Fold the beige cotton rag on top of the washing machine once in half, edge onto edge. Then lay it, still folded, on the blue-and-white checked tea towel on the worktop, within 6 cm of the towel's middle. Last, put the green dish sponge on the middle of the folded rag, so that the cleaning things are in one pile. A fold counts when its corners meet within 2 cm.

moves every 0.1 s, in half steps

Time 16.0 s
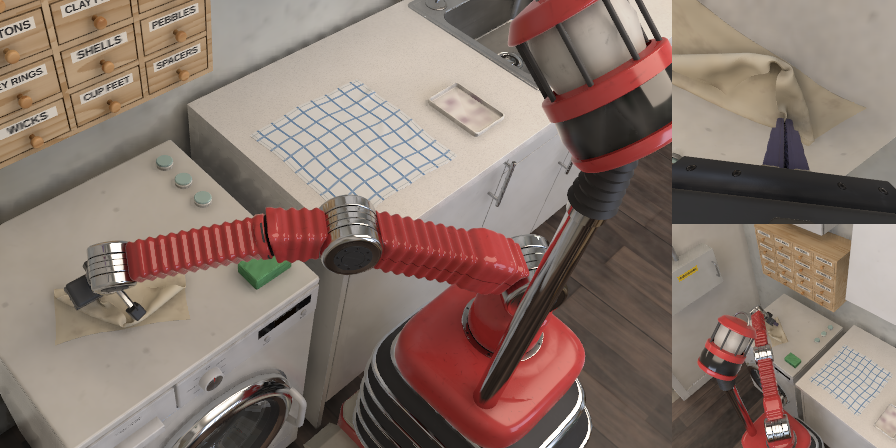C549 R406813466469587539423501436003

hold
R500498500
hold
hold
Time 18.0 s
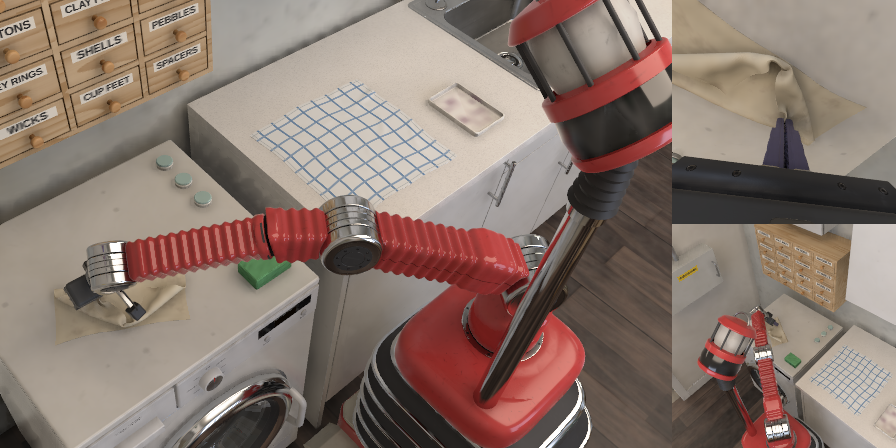C549 R406813466469587539423501436003

hold
hold
hold
hold
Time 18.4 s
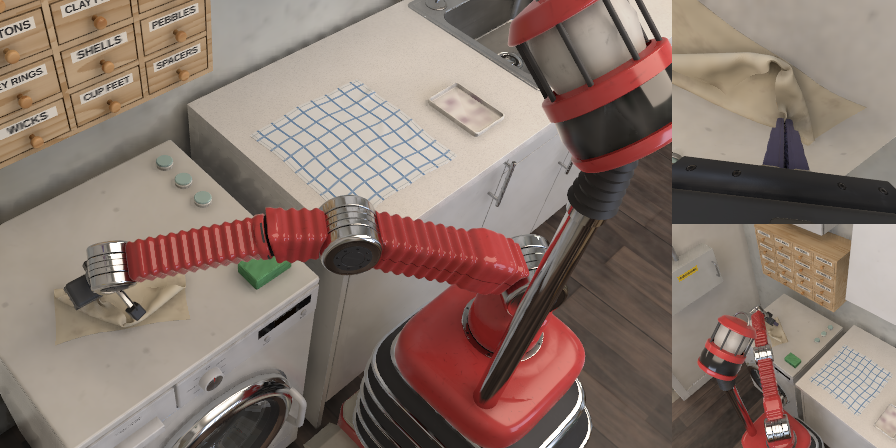C549 R406813466469587539423501436003

hold
hold
hold
hold
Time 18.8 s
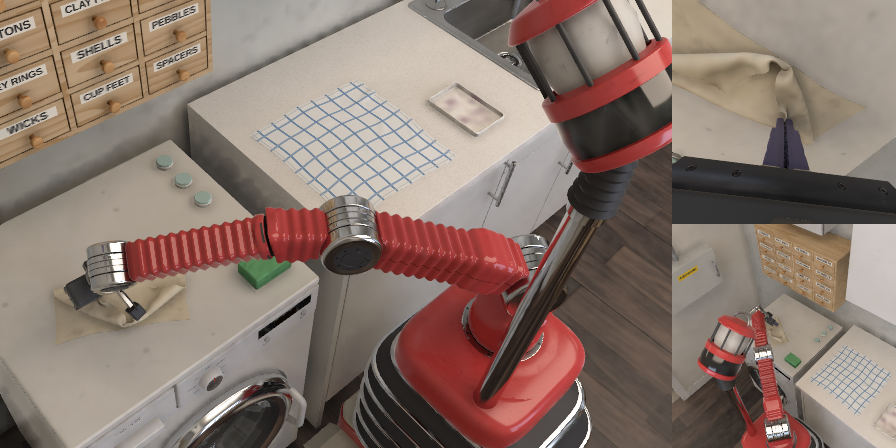C549 R406813466469587539423501436003

hold
hold
hold
hold
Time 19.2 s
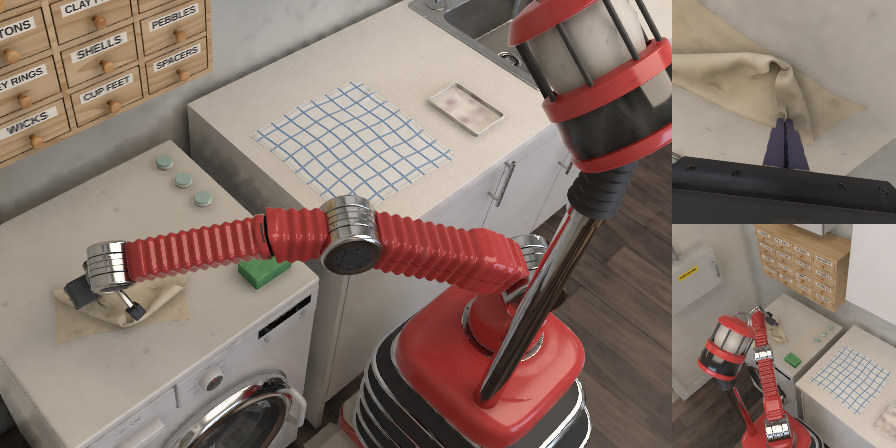C549 R406813466469587539423501436003

hold
hold
hold
hold
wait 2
